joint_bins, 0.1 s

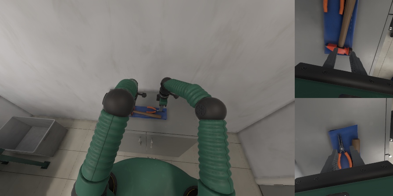R joints -2 54 26 73 -22 57 -64, 583 -25 895, 1 5 -100, -100 -7 -1, 36. L joints -22 43 -25 93 16 48 76, 545 187 894, 1 9 -100, -100 10 0, 36. Torso joints 631. Base. Head 8 52. Camera 111 11 1611, 61 9 -79, 14 -99 0

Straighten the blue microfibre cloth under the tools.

135 117 130 140 131 127 125 82 130 118 125 137 125 129 124 84 128 128 128 128 128 128
